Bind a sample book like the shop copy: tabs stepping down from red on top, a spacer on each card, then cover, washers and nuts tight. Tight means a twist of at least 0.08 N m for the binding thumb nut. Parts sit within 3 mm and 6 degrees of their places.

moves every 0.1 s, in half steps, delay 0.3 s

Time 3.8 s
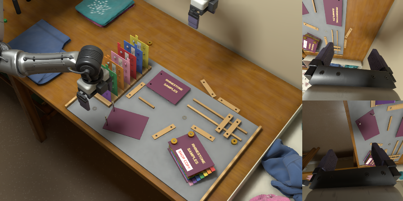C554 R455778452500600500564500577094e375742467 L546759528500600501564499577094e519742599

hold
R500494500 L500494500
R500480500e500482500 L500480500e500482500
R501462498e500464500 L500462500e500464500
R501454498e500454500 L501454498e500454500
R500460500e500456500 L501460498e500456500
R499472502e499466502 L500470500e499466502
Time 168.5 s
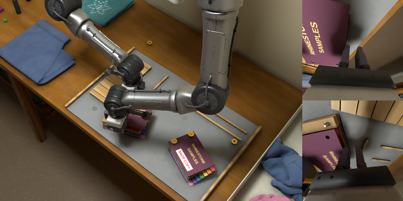C554 R483822483501600501530499595019e423744529 L473822448500600499470499405019e545743431

R478502499497502501500 L482502515501502498500
R479502500 L485502514
R486502496 L491502511
R492506493 L498506508
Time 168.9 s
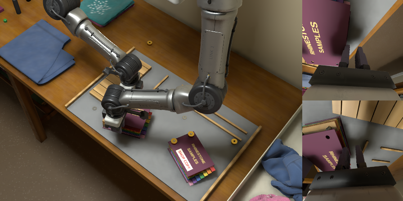C554 R481822484501600500530499595019e422743530 L470822449500600498470499405019e543744432

R497510494 L500512507
R499510495 L502514508
R499510495 L503512506
hold
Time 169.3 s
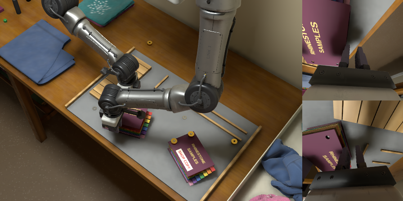C554 R479824485502600500531500595019e420743532 L468823450500600498469498405019e540744433

hold
hold
hold
hold
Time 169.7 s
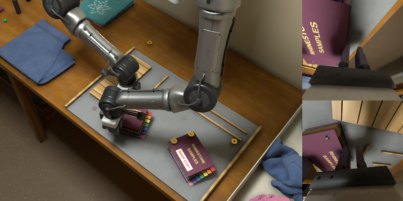C554 R479825485501600500531500595019e421743531 L468825450500600498469499405019e540744434

R497504494 L503506506
R497510494 L503512506
R497512494498500499500 L503512506
R499510495 L501510505
R499506497 L500506504
R502502501 L500502500
R501500505 L499500495
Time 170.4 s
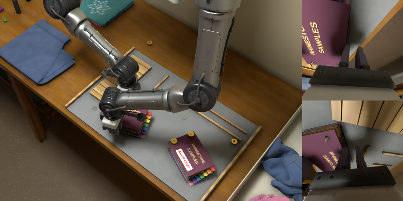C554 R479827485502600500531500595019e422743531 L468827450500600498469499405019e539744434

R502500508 L496500491
R502500508 L496498491
L498498496
hold
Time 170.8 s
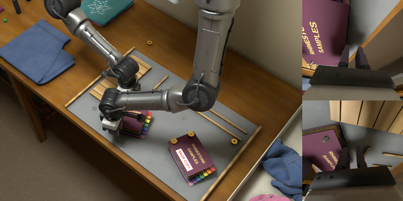C554 R479828485502600499531500595020e422743532 L468828450501600499469499405020e538744434

hold
R499484506 L499488497
R491466508500504500500 L504476498
R458452505500514500500 L524474502498494499500
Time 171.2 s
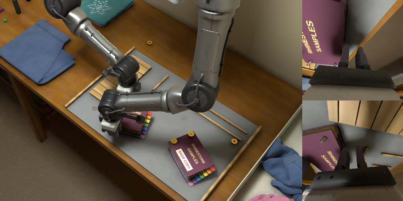C554 R479828486502600499531500595020e422743532 L468828448501600499469499405020e538744434

R421450501502524501500e436472527 L553478512500486500500
R390474494502534501500e430468529 L582486526500474500500
R376506486502538501510 L602492539500462500510
R385536482502536501500 L615500548500458500500
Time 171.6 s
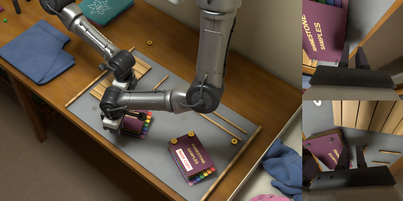C554 R473820487502600499537500593020e417742536 L471823449501600498472499404020e541744433

R410552480499528502500 L618506548500458500500
R443548483499518502500 L620512544500456500500
R467534490 L619514546500456500500e596474537
R484516495500502500500 L617518545500460500500
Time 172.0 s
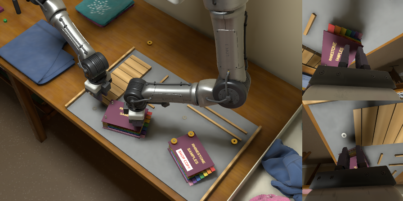C554 R449823484501600500559500580024e406736541 L492822457501600499498499400021e561743437

L611520539499466502500
R500500500 L599522537500478500500
L583520532
L557516521
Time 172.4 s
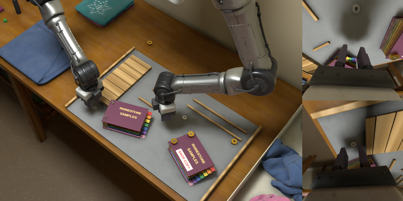C554 R443829482501600499564500577030e406736539 L517825466501600499528499404030e582738445

L534510513
L515506506
hold
hold
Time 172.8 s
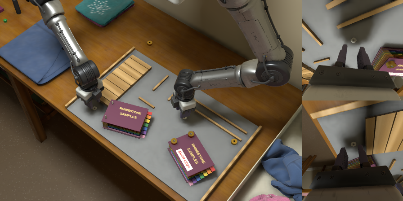C554 R443829482501600499564500577030e406736539 L533829472501600499535499406030e593733450

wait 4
R500504500
R502508501
R506514501
R506520501
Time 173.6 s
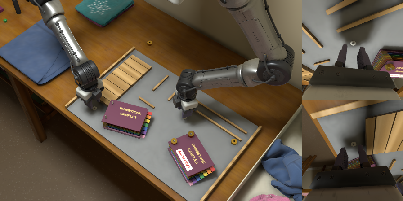C554 R443829482500600499564500577030e406736539 L534829473501600499534499406030e594733450

R503532502
R499540502
R500534500
R500522500
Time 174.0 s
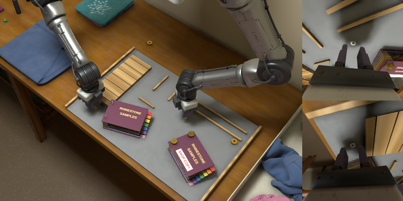C554 R444832483501600499564500577030e408737538 L534829473501600499534499406030e594733450

R500512500
R500504500
R500502500500500500470
hold
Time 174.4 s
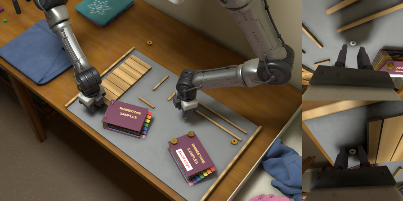C554 R444839483500600499564500577030e412739536 L534829473501600499534499406030e594733450

hold
hold
hold
hold
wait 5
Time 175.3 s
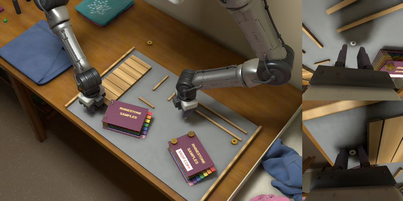C554 R444839483500600500564500577027e412739536 L534829473501600499534499406030e594733450

hold
R500484500
R502462501500498500500
R507434500500488500500
R519414499500474500500
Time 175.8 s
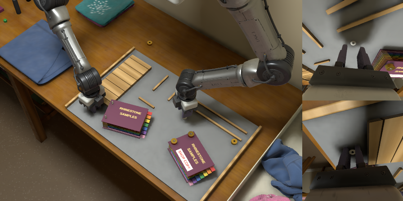C554 R444839483500600500564500577016e412739536 L534829473501600499534499406030e594733450

R540416498500462500500e466480492
R560432496500458500500
R572452488500462500500
R568470486503470499500
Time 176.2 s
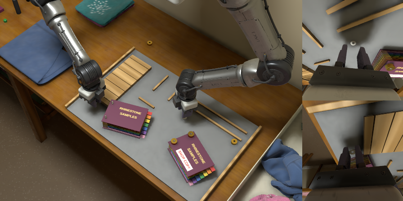C554 R446826483500600499556500583016e406736539 L534829473501600500534499406030e594733450

R550496485502484501500
R530518488500494500500
R514528496
R503526499
